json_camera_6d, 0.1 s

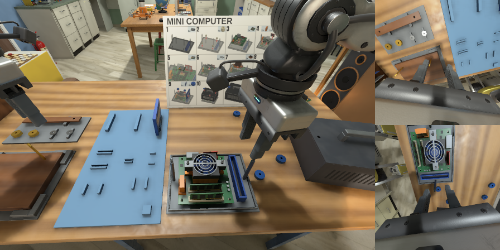R 124 35 308, -1 71 71, -18 -70 70, 37. L -334 -21 340, 0 72 70, 87 34 -35, 44. Base. Head -6 45. Camera 371, 0 -71 -70
{"right": {"position": [0.124, 0.035, 0.308], "rotation": [-0.984, 0.118, -0.130, -0.175, -0.695, 0.697], "gripper": 0.037}, "left": {"position": [-0.334, -0.021, 0.340], "rotation": [0.486, -0.609, 0.626, 0.874, 0.341, -0.347], "gripper": 0.044}, "base": [0.000, 0.000, 0.000], "head": [-0.098, 0.778]}

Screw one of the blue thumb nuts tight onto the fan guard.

{"right": {"position": [0.165, 0.051, 0.323], "rotation": [-0.967, 0.180, -0.178, -0.253, -0.682, 0.686], "gripper": 0.037}, "left": {"position": [-0.334, -0.021, 0.340], "rotation": [0.486, -0.609, 0.626, 0.874, 0.342, -0.346], "gripper": 0.044}, "base": [0.000, 0.000, 0.000], "head": [-0.098, 0.778]}
